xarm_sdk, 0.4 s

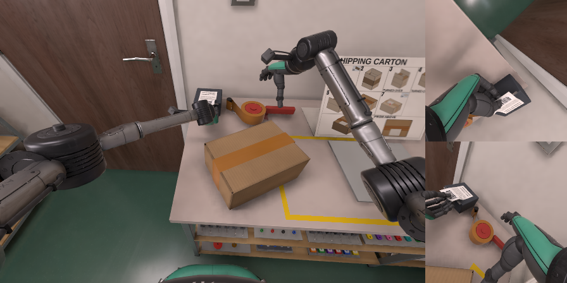R 639 -199 1006, 1 1 -100, 99 16 2, 96, tips 15 -33 109, 21 127 110, 4 127 111, -13 128 108, -30 123 86. L 711 26 898, 99 -10 -6, 6 0 100, 0, tips 15 -41 124, 21 -52 125, 3 -51 126, -12 -47 122, -28 -49 110. Base. Head 0 45. Camera 110 0 1357, 66 0 -75, 0 -100 0
right.set_servo_cartesian([638.7, -199.5, 1006.3, 179.0, -0.6, 99.4])
right.set_gripper_position(850)
right.move_thumb(14.9, -33.3, 109.4)
right.move_index(20.8, 126.6, 110.4)
right.move_middle(4.1, 126.9, 111.2)
right.move_ring(-12.8, 127.5, 107.9)
right.move_little(-30.0, 122.6, 86.5)
left.set_servo_cartesian([711.1, 26.0, 897.8, 93.7, 0.2, 84.4])
left.set_gripper_position(0)
left.move_thumb(15.4, -41.3, 123.7)
left.move_index(21.0, -51.7, 124.7)
left.move_middle(3.2, -51.3, 126.1)
left.move_ring(-12.3, -46.8, 122.0)
left.move_little(-27.6, -49.1, 109.5)
base.move(0.0, 0.0, 0.0)
head.move(0.0, 45.0)

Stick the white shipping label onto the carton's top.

right.move_thumb(14.8, -33.4, 109.3)
right.move_index(20.9, 126.6, 110.4)
right.move_middle(4.2, 126.9, 111.1)
right.move_ring(-12.8, 127.7, 107.8)
right.move_little(-30.1, 122.6, 86.4)
left.set_servo_cartesian([712.6, 26.0, 908.8, 100.1, 0.3, 84.4])
left.set_gripper_position(3)
left.move_thumb(17.3, -58.4, 116.1)
left.move_index(20.0, -43.3, 120.9)
left.move_middle(4.2, -43.6, 122.5)
left.move_ring(-12.3, -46.7, 122.0)
left.move_little(-27.5, -49.1, 109.5)
base.move(-0.1, 0.0, 0.0)
